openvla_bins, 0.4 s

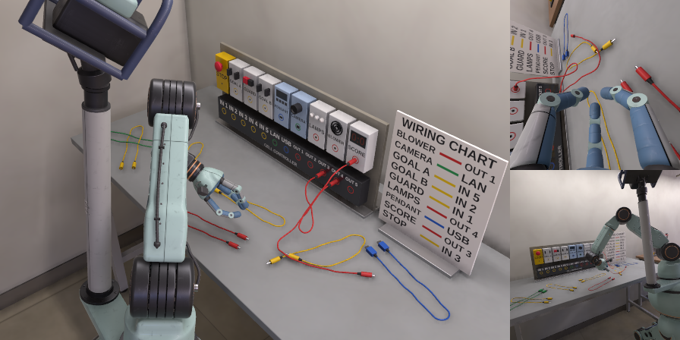R -40 104 1473, 78 62 10, -51 52 69, 21, tips 0 -19 146, 15 9 147, -16 9 147. Base. Camera 1044, -1 -81 -59

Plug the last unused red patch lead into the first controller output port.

110 155 144 125 147 157 36 128 129 128 128 128 128 128 128 128 128 128 128
